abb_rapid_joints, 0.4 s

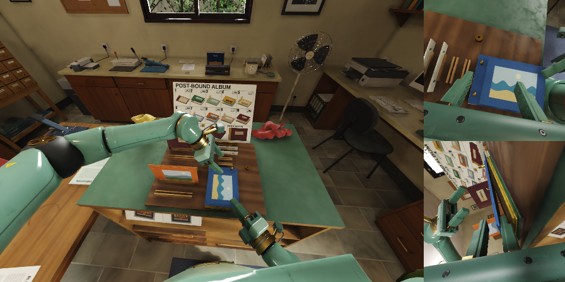R joints -41 -9 -2 121 -91 34 -24, 303 -110 53, 89 44 -9, -12 4 -99, 20. L joints 79 15 -91 85 -101 65 -56, 440 -79 123, -12 -55 -83, -98 20 1, 69. Torso joints 406. Base. Head -7 46. Camera 124 -10 570, 69 -8 -72, -12 -99 0
T_ROB_R: MoveAbsJ [-41.4,-8.5,-2.4,120.7,-91.3,34.3,-24.3], vmax, fine, tool0;
T_ROB_R: g_MoveTo 20.2;
T_ROB_L: MoveAbsJ [79.4,15.2,-91.1,85.2,-100.6,65.3,-55.9], vmax, fine, tool0;
T_ROB_L: g_MoveTo 69.4;
Set_torso [406.3];
Set_base [0.0,0.0,0.0];
Set_head [-6.9,45.7];

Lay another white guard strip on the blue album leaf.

T_ROB_R: MoveAbsJ [-49.3,-5.0,2.1,125.8,-87.5,37.2,-25.6], vmax, fine, tool0;
T_ROB_L: MoveAbsJ [79.4,15.2,-91.1,85.1,-100.6,65.3,-55.9], vmax, fine, tool0;
Set_base [0.0,-0.1,0.0];
Set_head [-7.0,45.8];
